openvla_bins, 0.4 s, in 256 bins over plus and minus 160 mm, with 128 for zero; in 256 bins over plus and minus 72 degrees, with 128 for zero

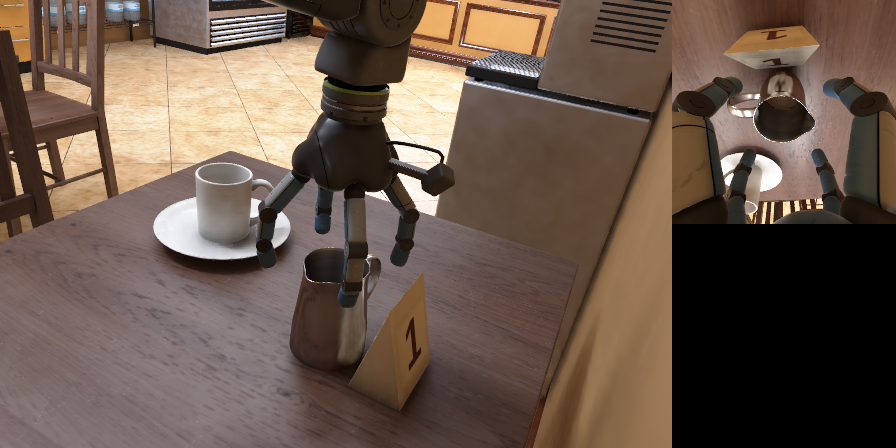R -2 31 562, -11 88 47, -97 -1 -22, 121, tips 0 -70 147, 67 0 147, 0 67 147, -67 0 147. Camera 411, 11 -88 -46

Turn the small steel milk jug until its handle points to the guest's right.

126 148 139 129 128 128 182 128 134 128 129 128 128 128 128 128 127 128 128
